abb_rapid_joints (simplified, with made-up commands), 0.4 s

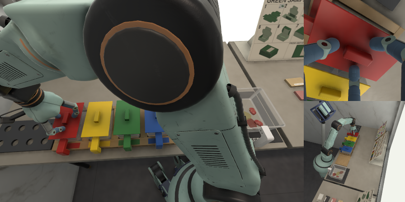R joints -45 19 89 -12 63 76, 370 353 84, 5 -1 -100, 90 -43 5, 48, tips 0 -32 145, 28 16 146, -28 16 146. Torso joints 180. Base. Head -29 57. Camera 39 176 528, 47 -26 -84, -48 -88 0
MoveAbsJ [-45.5,19.4,88.9,-11.7,62.8,75.8], v10, fine, tool0;
g_MoveTo 48.4;
Set_thumb [0.0,-31.8,144.7];
Set_index [28.2,16.1,145.7];
Set_middle [-28.1,15.9,146.2];
Set_torso [180.0];
Set_base [0.0,0.0,0.0];
Set_head [-28.7,57.4];

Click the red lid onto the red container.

MoveAbsJ [-46.2,14.9,88.0,-11.1,68.5,75.2], v150, fine, tool0;
g_MoveTo 50.7;
Set_thumb [0.0,-36.6,146.8];
Set_index [29.3,16.7,146.4];
Set_middle [-29.2,16.9,146.6];
